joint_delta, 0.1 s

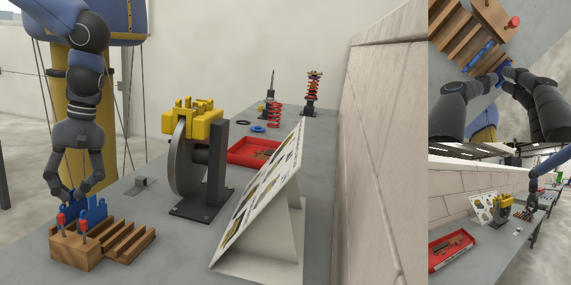R joints 86 54 -121 89 -63 -9 -113, 704 -552 106, -4 -18 -98, -52 -84 17, 5, tips 0 -14 175, 15 14 177, -15 14 177. Torso joints 888. Base. Camera 1347 -891 463, -56 77 -31, 80 60 6

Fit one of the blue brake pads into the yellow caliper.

R500500500500501500500505t500497501i500502501m500502501 B500500500
